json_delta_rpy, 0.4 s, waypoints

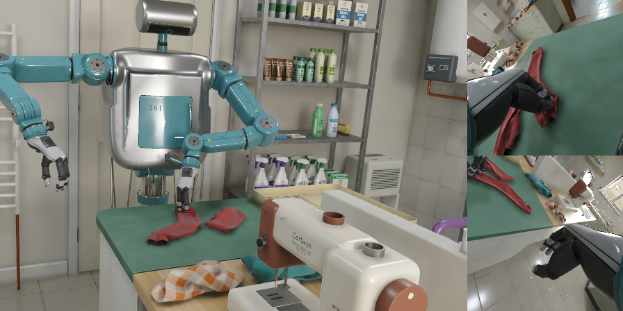R 407 -414 1002, 0 0 -100, 84 53 0, 35, tips 15 22 124, 21 72 126, 4 72 126. L 356 -6 881, 0 0 -100, -91 42 0, 0, tips 13 -42 125, 22 -49 125, 2 -48 125. Base. Camera 1829 -558 1417, -88 43 -21, 43 90 7

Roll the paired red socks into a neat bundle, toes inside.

{"right": {"thumb": {"thumb_x": 0.0, "thumb_y": -0.4, "thumb_z": 0.2}, "index": {"index_x": -0.1, "index_y": 0.6, "index_z": 0.0}, "middle": {"middle_x": -0.1, "middle_y": -0.1, "middle_z": -0.5}}, "left": {"position": {"x": -0.1, "y": 0.3, "z": -0.4}, "grip": 0.05, "thumb": {"thumb_x": 1.6, "thumb_y": 11.4, "thumb_z": -1.0}, "index": {"index_x": -0.7, "index_y": -15.7, "index_z": 1.0}, "middle": {"middle_x": 1.5, "middle_y": -17.8, "middle_z": 0.5}}, "base": {"forward": 0.0, "left": 0.2, "turn_left": 0.0}}
